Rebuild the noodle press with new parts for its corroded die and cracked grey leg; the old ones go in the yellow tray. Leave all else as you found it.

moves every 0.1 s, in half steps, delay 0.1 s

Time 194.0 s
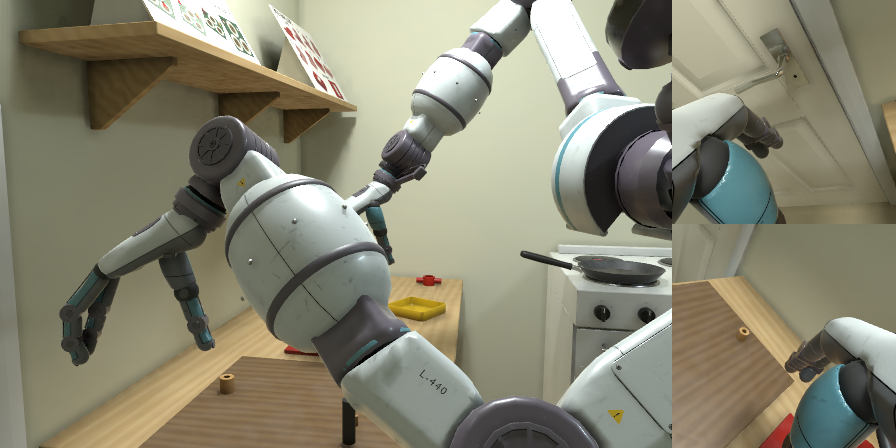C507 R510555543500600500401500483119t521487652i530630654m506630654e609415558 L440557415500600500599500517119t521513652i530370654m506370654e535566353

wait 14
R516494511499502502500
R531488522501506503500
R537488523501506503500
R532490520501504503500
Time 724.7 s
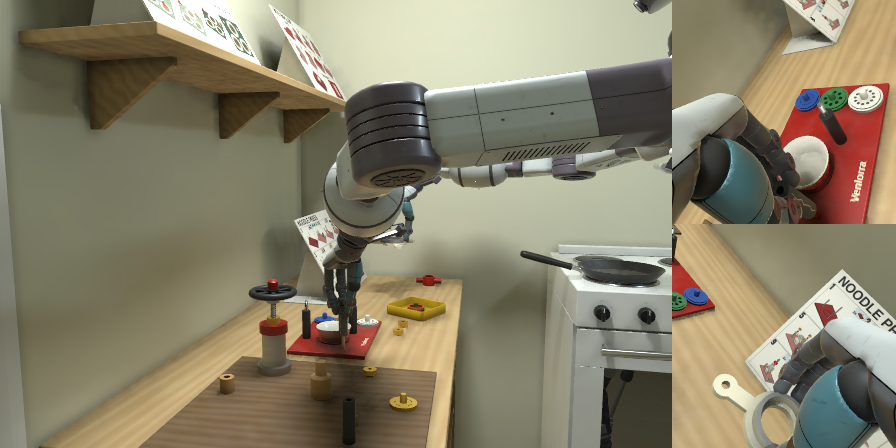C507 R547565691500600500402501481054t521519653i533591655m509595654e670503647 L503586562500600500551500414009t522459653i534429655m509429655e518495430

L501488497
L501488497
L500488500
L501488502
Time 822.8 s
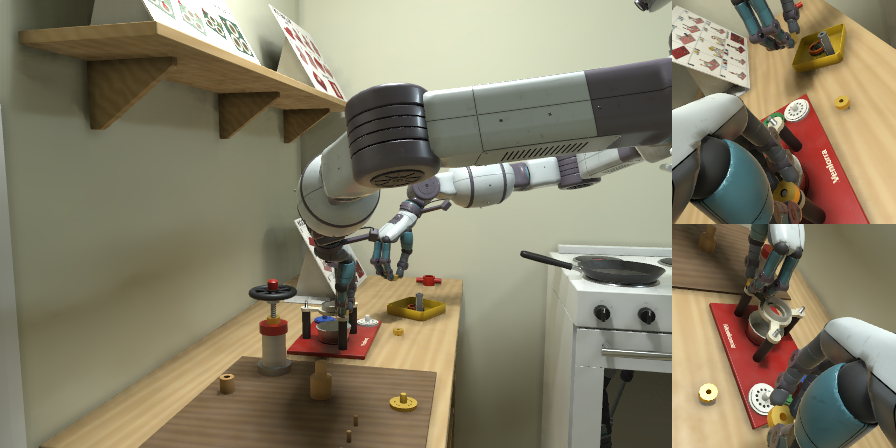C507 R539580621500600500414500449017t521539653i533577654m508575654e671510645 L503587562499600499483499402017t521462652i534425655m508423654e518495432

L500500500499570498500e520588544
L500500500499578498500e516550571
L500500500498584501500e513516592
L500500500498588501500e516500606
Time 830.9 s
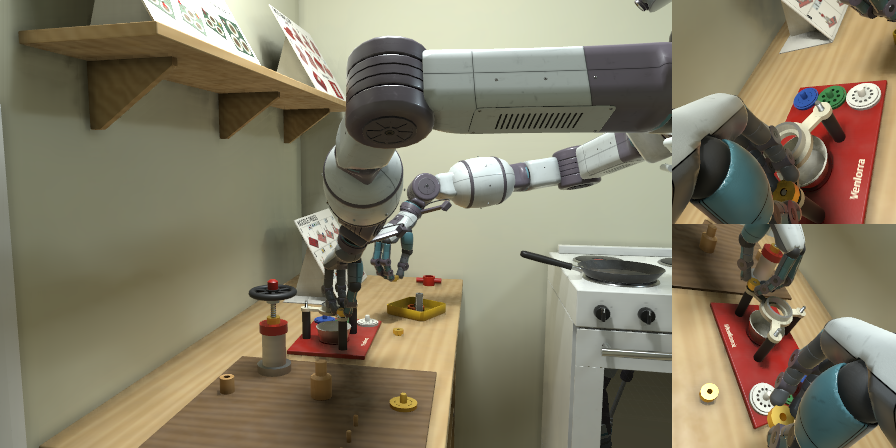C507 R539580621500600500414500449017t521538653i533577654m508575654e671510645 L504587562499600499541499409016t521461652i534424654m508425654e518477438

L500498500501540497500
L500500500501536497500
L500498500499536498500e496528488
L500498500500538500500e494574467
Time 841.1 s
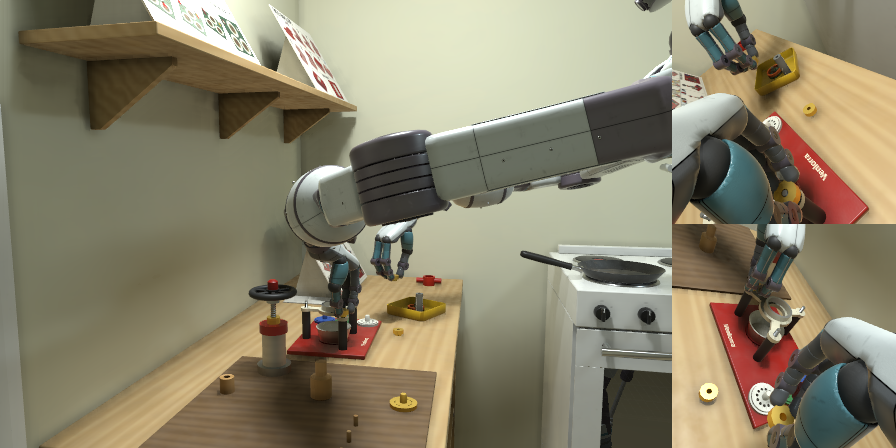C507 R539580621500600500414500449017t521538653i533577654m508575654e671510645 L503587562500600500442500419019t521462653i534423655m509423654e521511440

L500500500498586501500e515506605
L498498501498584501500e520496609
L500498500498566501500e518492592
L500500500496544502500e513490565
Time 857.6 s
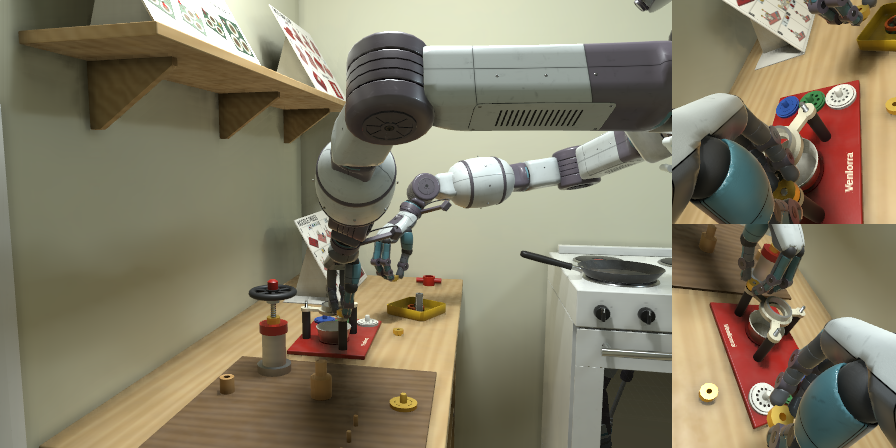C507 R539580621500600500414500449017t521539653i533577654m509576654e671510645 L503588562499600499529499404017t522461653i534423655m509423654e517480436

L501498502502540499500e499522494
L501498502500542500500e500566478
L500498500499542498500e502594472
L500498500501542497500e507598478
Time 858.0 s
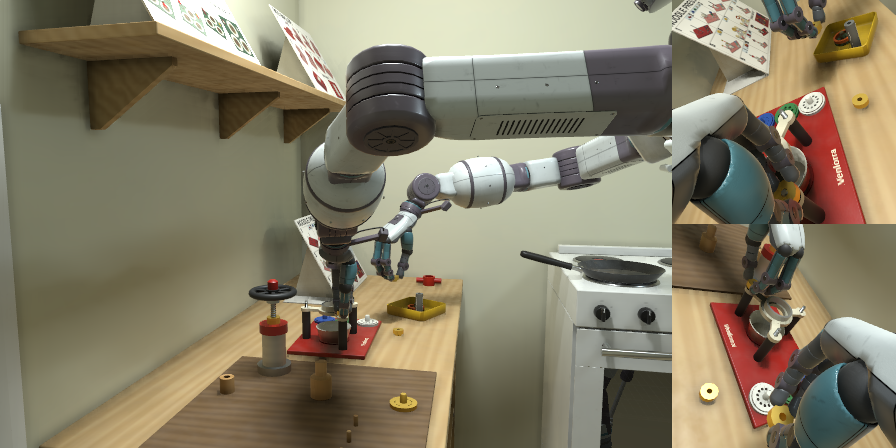C507 R539580621500600500414500449017t521539653i533577654m509576654e671510645 L503587562500600499496499400017t523461653i534424655m509424654e517489434

L501498502502548499500e512602492
L501496502500560500500e517608511
L502498499500570500500e521596536
L502498499499578498500e518560565
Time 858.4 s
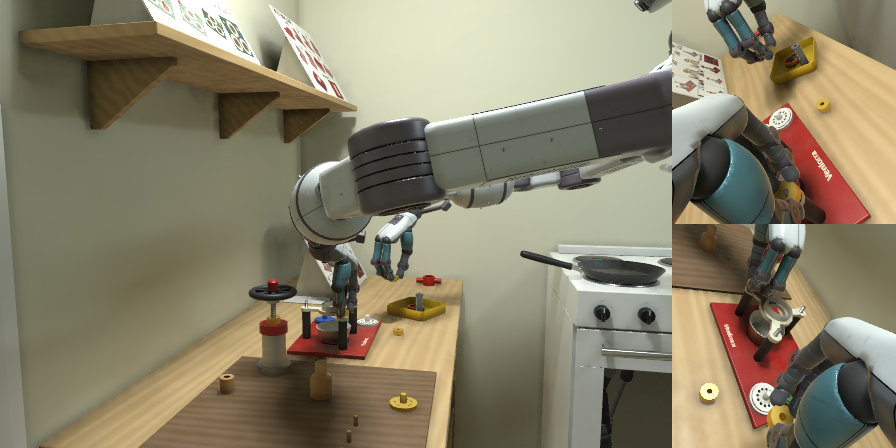C507 R539580621500600500414500449017t521539653i533577654m509576654e671510645 L503587562500600500456500410016t524461653i534424655m509425654e521510435

L501498502497584499500e514524589
L503500501497586499500e515506605
L503498501498586501500t495489496i498508497e518492610
L504498498498570501500
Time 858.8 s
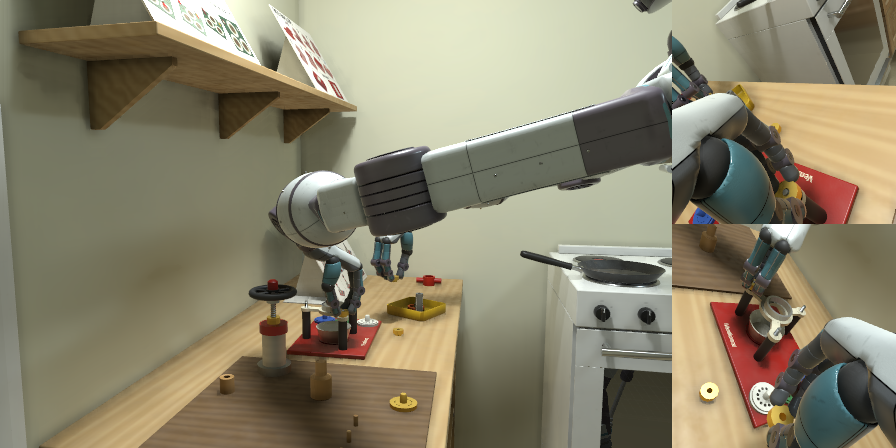C507 R539580621500600500414500449017t521539653i533577654m509576654e671510645 L503587562500600501412501452016t527461653i534423655m508426654e524513455

R502498499 L502498499500490500500
Lt492487496
Li499506498m500503499
hold
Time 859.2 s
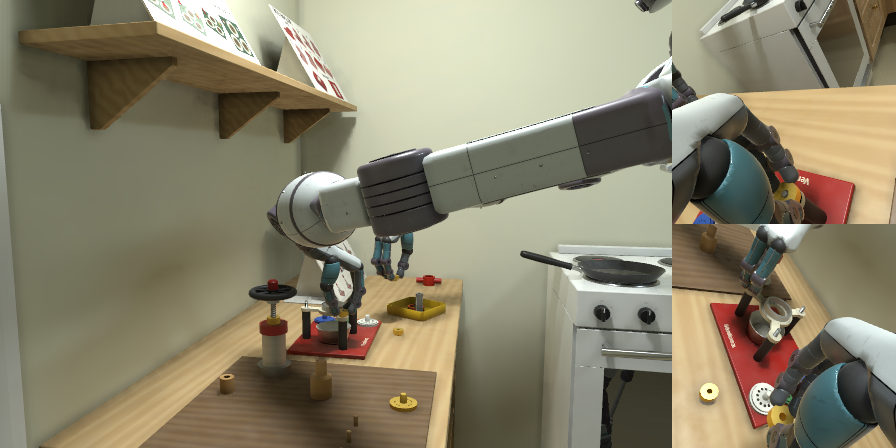C507 R539579620500600500414500449017t521539653i533577654m509576654e671510645 L503587562501600502415502448017t523462653i533425654m509423654e524514453

Lt496488497m500507498
R501502502
L498500501500506500500
L497500499500514500500
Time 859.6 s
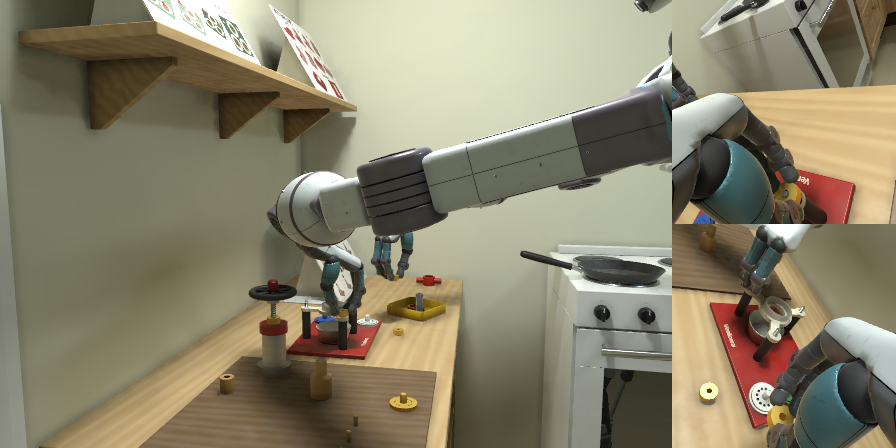C507 R539579621500600500414500449017t521539653i533577654m509576654e671510645 L503587562501600502415501448018t523462653i533425654m509424655e524514452

L498500501498520501500
L498500501498520501500e504488529
L498500501498520501500
L498500501500518500500
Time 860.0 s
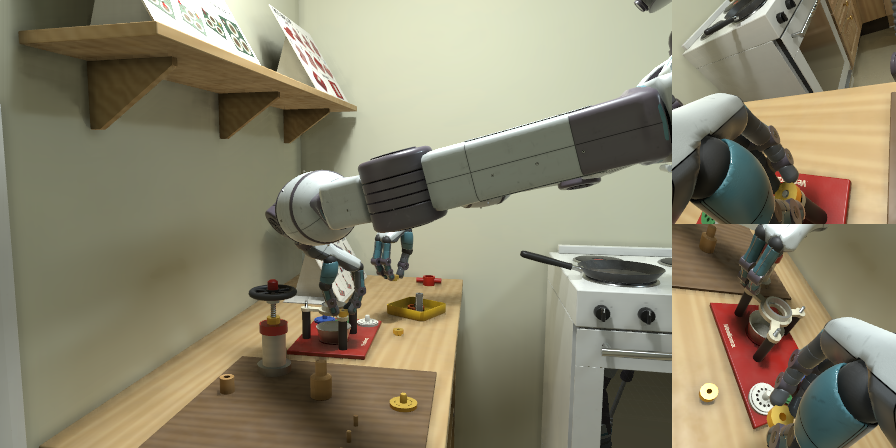C507 R539579621500600500414500449017t521539653i533577654m509576654e671510645 L503587562501600501408501461018t525462653i533424654m509424655e525513458

L498500501500514500500t493488496m500505497
L498500501498510501500
L498500501498508501500
L498500501498506501500t491488496
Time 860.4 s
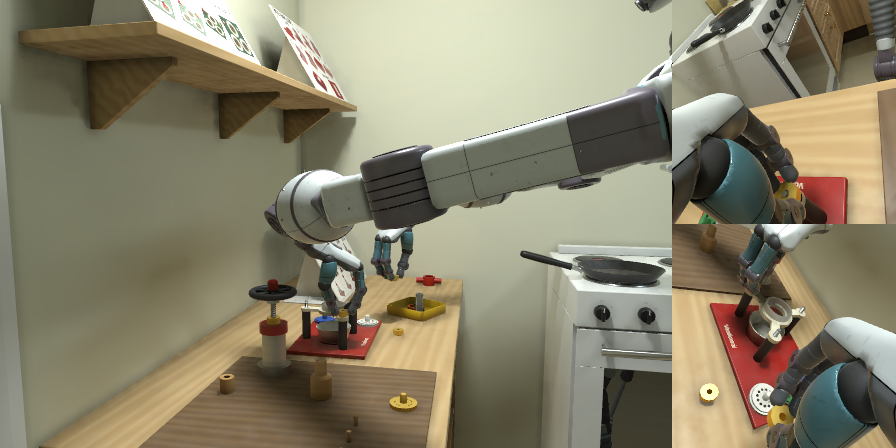C507 R539579621500600500414500449017t521539653i533577654m509576654e671510645 L503587562502600501405502468017t525462653i533424654m509424654e526513461

L498500501499506503500
hold
Rt502513497i499492498m499495498 L498500501500504500500
hold
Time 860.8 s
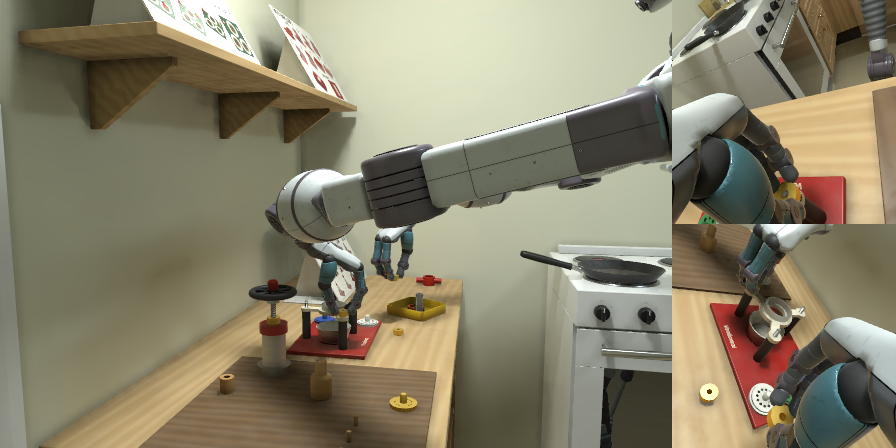C507 R539579621500600500414500449017t521539653i533577654m509576654e671510645 L503587562501600501404501471017t525462653i533424654m509424654e526513462

hold
hold
hold
L499500503
Li500506498
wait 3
Lt493491497i499504499m500504499
Lt498497499i500501500m500501500
Lt500501500i500499500m500499500
hold
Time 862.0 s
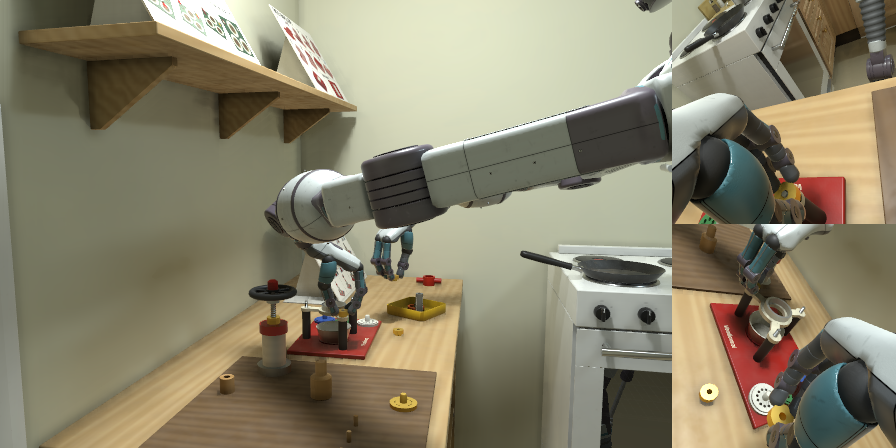C507 R539579621500600500414500449017t522539653i534577655m509576654e671510645 L503587562501600501404502471019t525462653i535424654m509423654e526513463

Lt499501500i500499500m500499500
Li500499500m500499500
Lt499502500i500497500m500497500
Lt498506500i499493500m500493500
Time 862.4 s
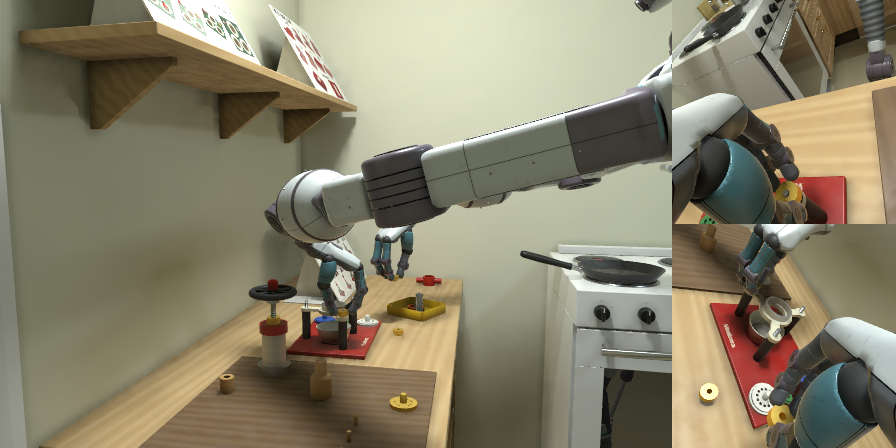C507 R539579621500600500414500449017t522539653i534577655m509576654e671510645 L503587562501600501404502472023t526465653i535421654m509421654e526513463

Lt496507500i499493500
Lt497503500i499496500
hold
Lt499499500
hold
Lm500499500
hold
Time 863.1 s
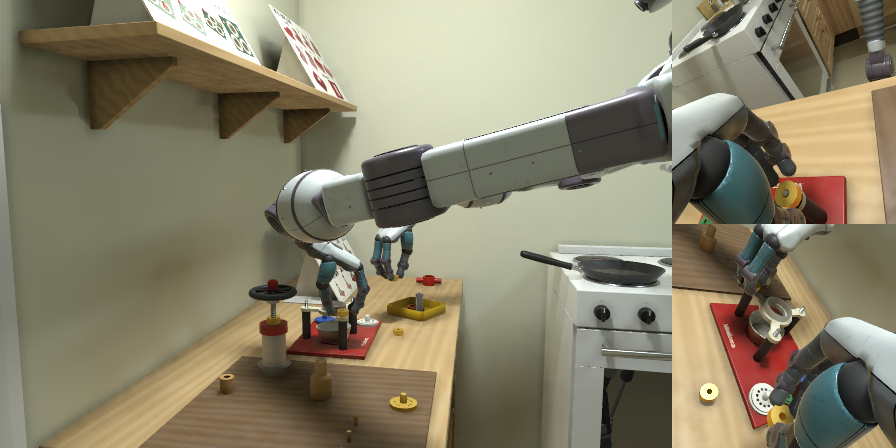C507 R539579621500600500414500449017t522539653i534577655m509576654e671510645 L503587562501600501404501472034t522469653i534415654m509415654e526513463

hold
R493494495500496500500 L500484500498492501500
R484488490500494500500 L502466499498482501500
R474480484500490500500 L501454493499474503500
R467478479500486500500 L504458482498468501500e480476434
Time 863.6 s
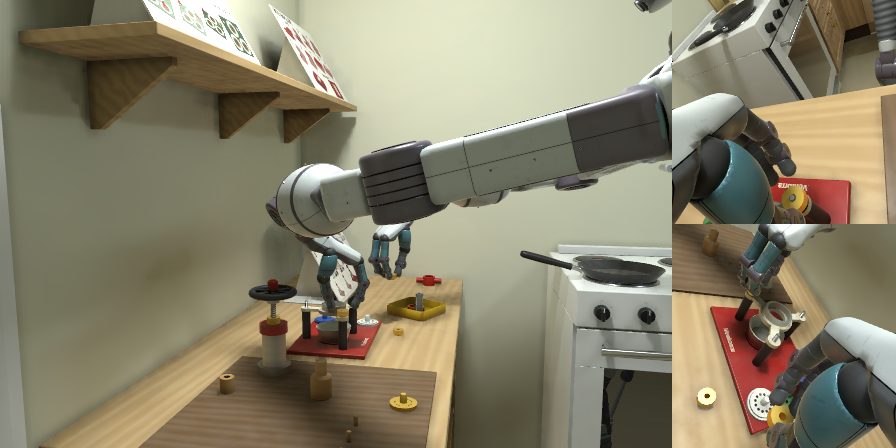C507 R537578620500600500416500446017t522539653i534577655m509576654e669510645 L503582562500600500407500463034t522469653i534415654m509414654e525511460

R461482477500482500500 L510474468498464501500
R460488480502478499500 L517490458500462500500i500499500
R458492479502476499500 L518500452502462499500
R455494478500476500500 L517498451502462499500
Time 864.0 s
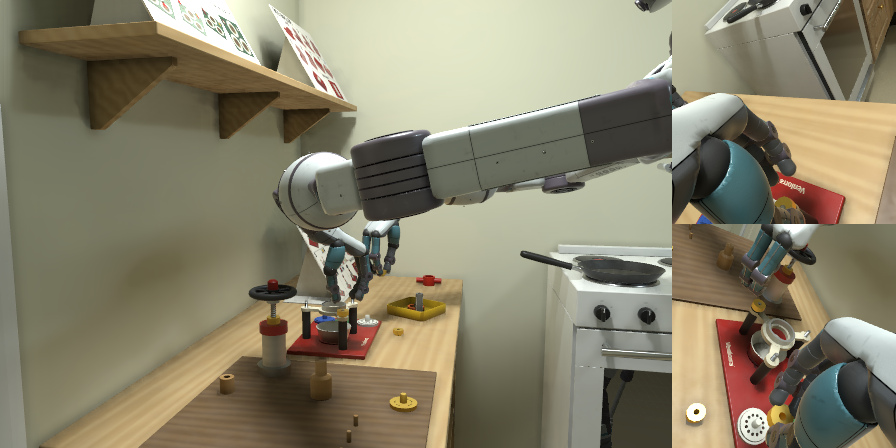C507 R528574614500600500426500433017t522539653i534577655m509576654e656513643 L506578554499600499422498438034t522469653i534414654m509414654e520508438

R457496477500476500500 L517498451502464499500e497494403
R457498477500476500500 L520500452502464499500e499490406
R455498478500476500500 L520498452502462499500e503490409
R457500477500474500500 L517500451502462499500t500501500e507490413
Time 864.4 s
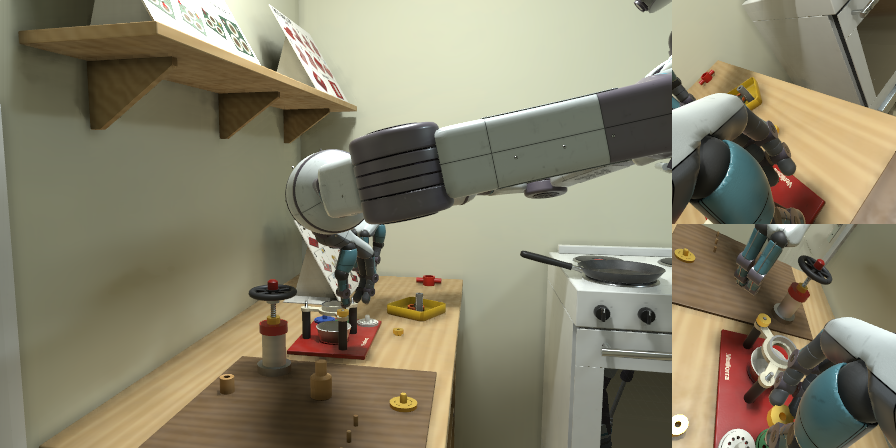C507 R519574610500600500439500421017t522539653i534577655m509576654e643516639 L510577544499600499442498419035t522469653i534414654m509414654e520506419

R457496477502474499500 L517498449502464499500e511486416
R459496476502476499500 L520500447502464499500e512484418
R459500476500476500500 L520502447502464499500e514484421
R460500478500476500500 L518506448502464499500m500499500e515486425
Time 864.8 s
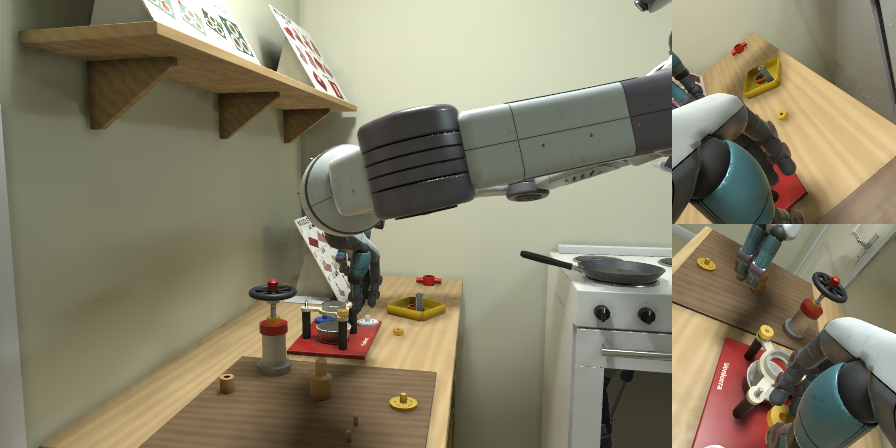C507 R510574605500600500455500411017t522539653i534577655m509576654e629517633 L514578533499600499466499406035t522470653i534414654m509414654e523503401

R458498479500476500500t500512496 L517506449502464499500e519486427
R459504476502476499500 L521514444500464500500t500501500i500499500
R460504474502478499500 L520516443500462500500
R460504471502482499500 L521518440500462500500m500499500
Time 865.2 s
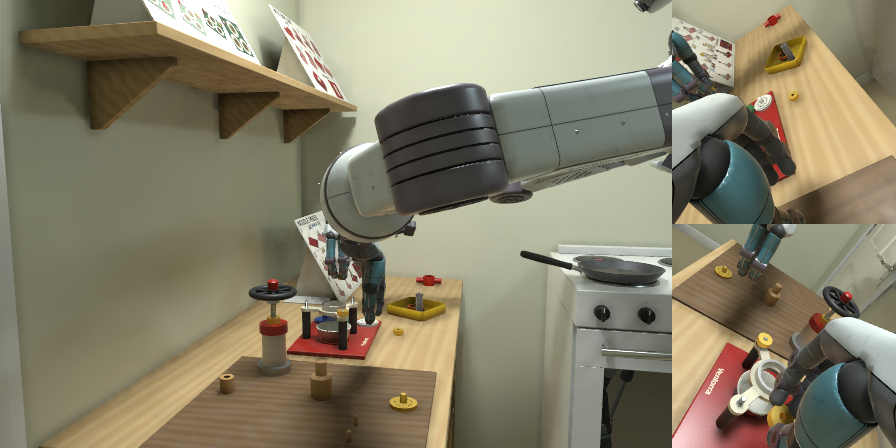C507 R501574600500600500472500404017t521539653i534576654m509576654e615517625 L518580521499600499493499400037t521471653i534413654m509414654e527500386

R462506470502482499500 L521518440500464500500
R464508469501480502500e444492461 L522516442500464500500t500501500i500499500
R463508467501480502500 L520518443500462500500
R463508467502482499500 L520520443500462500500
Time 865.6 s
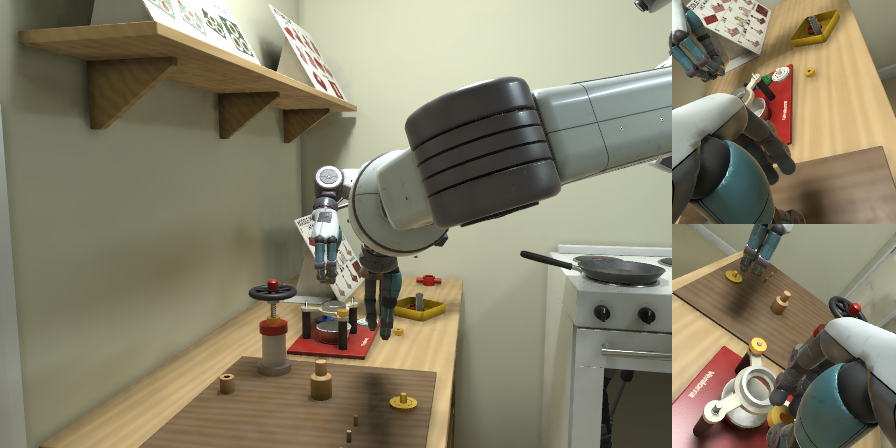C507 R493576593500600500485500401017t521539653i534576654m509576654e603516617 L523583509500600499521499402038t521471653i534413654m509413654e534502373

R463506467502482499500 L521522440500464500500
R464506469503482501500 L519518441501464502500t500501500m500499500
R464508469501482502500 L520516443501464502500
R466510473500482500500 L520518447500464500500
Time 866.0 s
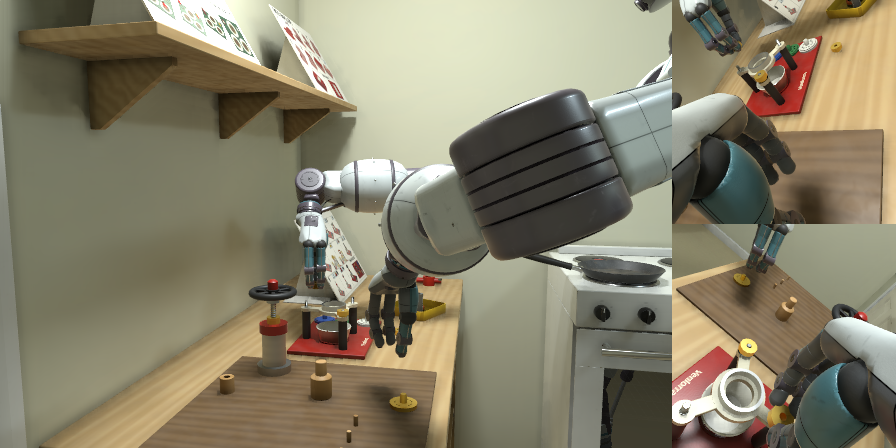C507 R485577586499600500499500400017t521539653i534576654m509576654e591515605 L527587496499600500546500411039t521472653i534412654m509412654e543507361

R474512480502486499500 L515522459500472500500
R482516487502492499500 L509528473498484501500e513510486
R491520496502496499500 L503528489498492501500e504506498
R496516502 L502522499e501508502
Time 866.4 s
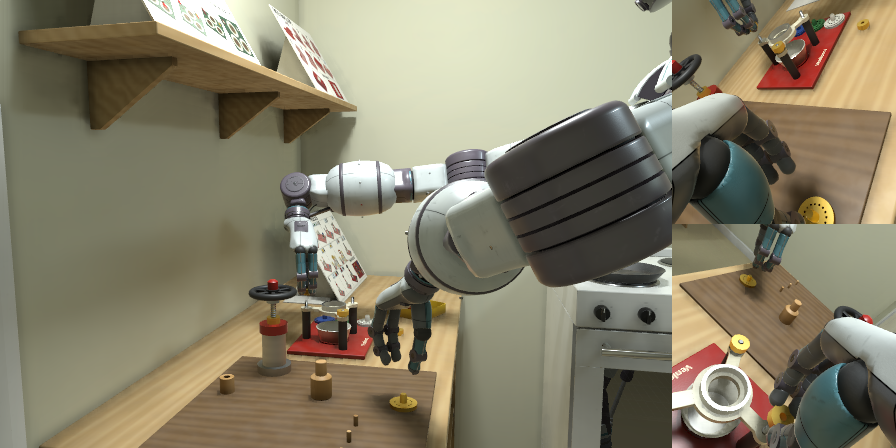C507 R481581583500600500506500400017t521539653i534576654m509576654e583514596 L529593490500600499559500419040t521472653i534412654m509412654e547509357

L501512502
R503504501 L502506499
Rt502512497i498492497
hold
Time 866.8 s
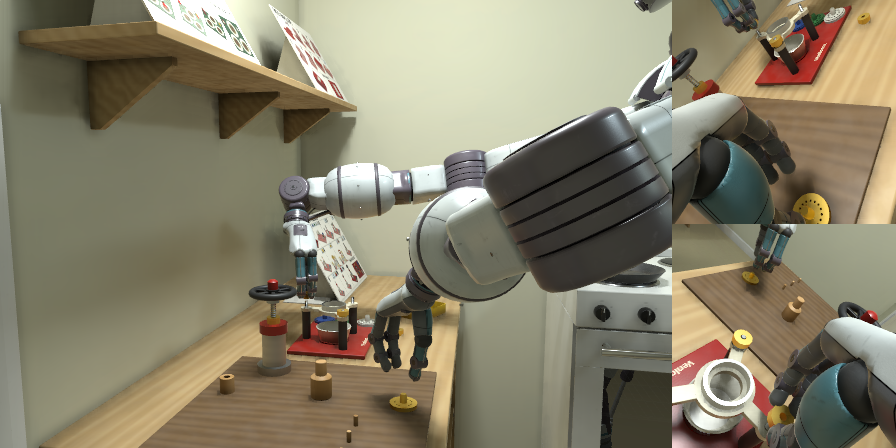C507 R481581583500600500506500400017t521539653i534576654m509576654e583514596 L529594490499600499559500419040t521472653i534412654m509412654e547510357

hold
R500502500
hold
hold
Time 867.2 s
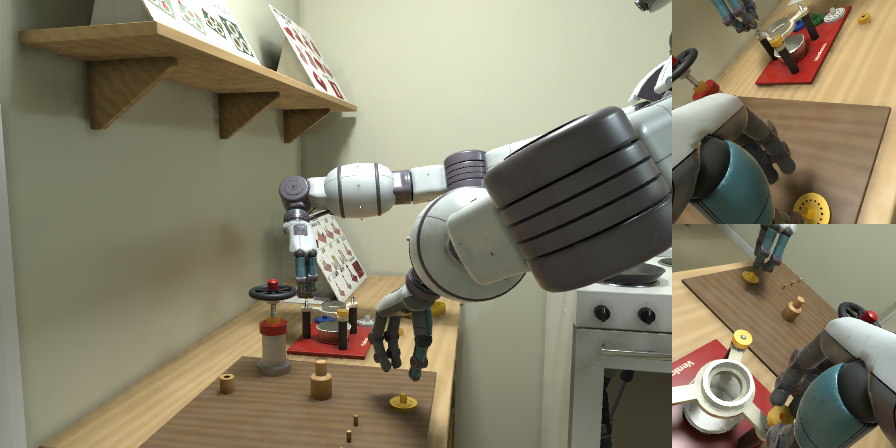C507 R481582583500600500506500400017t521539653i533576654m509575654e583514596 L529594490499600499559500419040t521472653i534412654m509412654e547510357

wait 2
R500502500498500501500
R500506500
R500506500
R499504498
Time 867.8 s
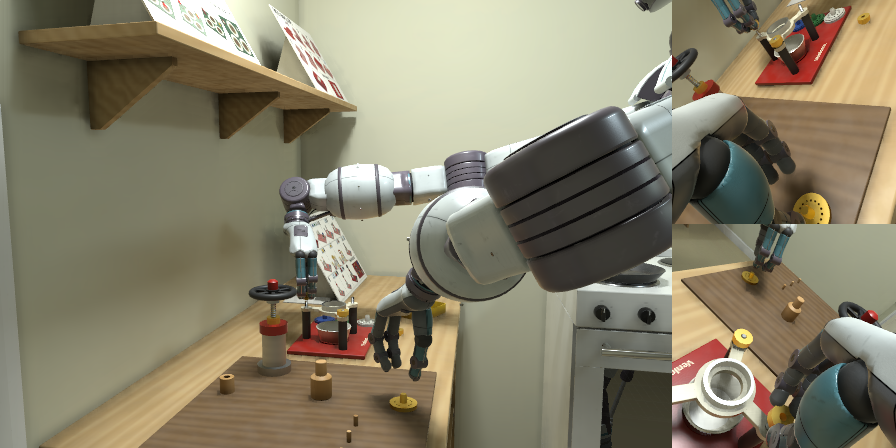C507 R481583583500600500506500400017t521539653i533576654m509575654e583515596 L529594490499600499559500419040t521472653i534412654m509412654e547510357

R500504500
R500504500
R500504500
R500502500
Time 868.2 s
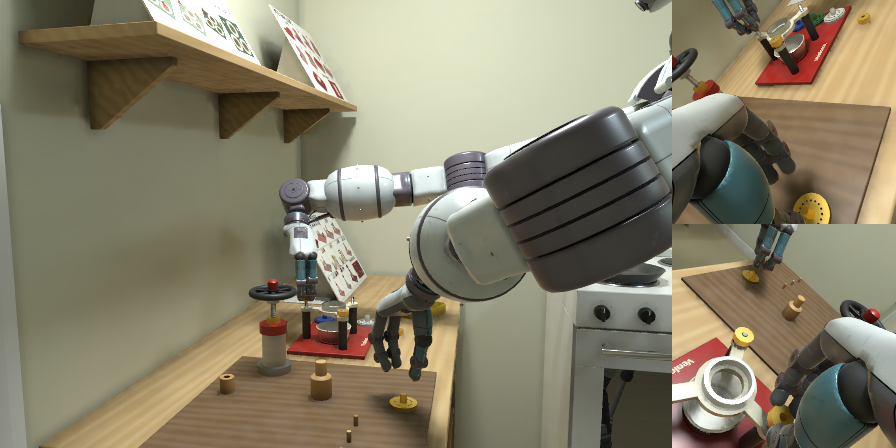C507 R481583583500600500506500400017t521539653i533576654m509575654e583515595 L529594490499600499559500419040t521472653i534412654m509412654e547510357

hold
R501502502
R501504502
hold
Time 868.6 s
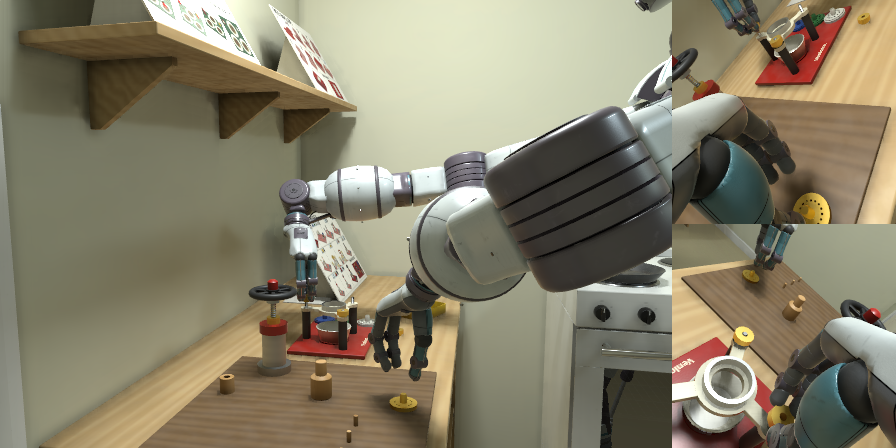C507 R481584583500600500506500400017t521539653i533576654m508575654e583515595 L529594490499600499559500419040t521472653i534412654m509412654e547510357

R501504502
R500504500
R500506500
R500498500
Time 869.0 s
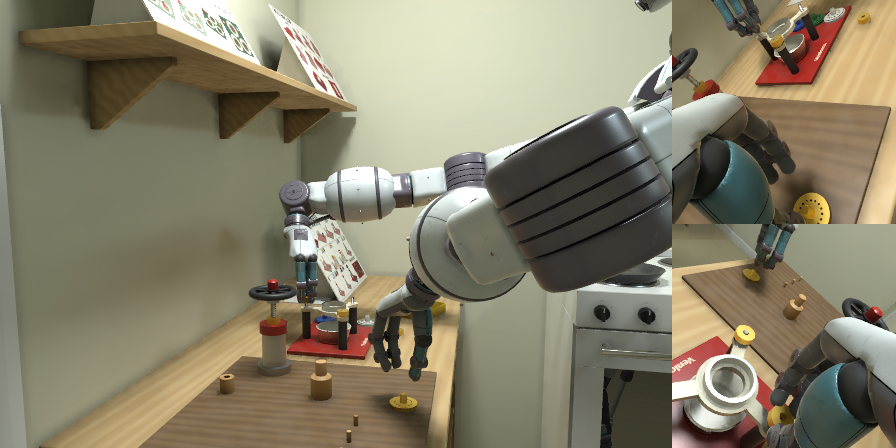C507 R481585583500600500506500400017t521539653i533576654m508575654e583516595 L529594490499600499559500419040t521472653i534412654m509412654e547510357

hold
R501496502
hold
hold
